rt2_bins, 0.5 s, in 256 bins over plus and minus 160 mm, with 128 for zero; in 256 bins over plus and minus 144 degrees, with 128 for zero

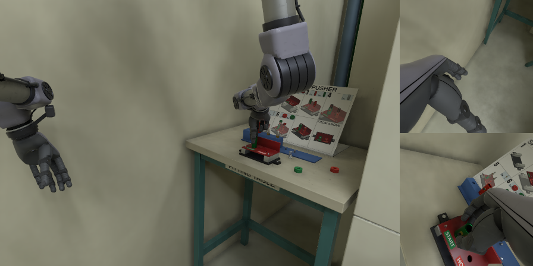R 411 -403 933, 0 0 -100, 93 -38 0, 30, tips 14 24 124, 22 69 125, 5 69 125, -11 40 65, -27 38 59. L 129 230 934, -52 -32 -79, -84 1 54, 96, tips 15 12 123, 26 -105 124, 5 -106 125, -16 -106 122, -40 -102 103. Base. Camera -488 -38 1253, 94 -15 -30, -16 -99 1

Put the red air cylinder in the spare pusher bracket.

0 142 120 162 128 128 130 154 129 125 128 128 131 128 128 131 128 128 128 128 128 128 128 128 128 128 128 128 128 0 128 128 128 128 128 128 128 128 128 128 128 128 128 128 128 128 128 128
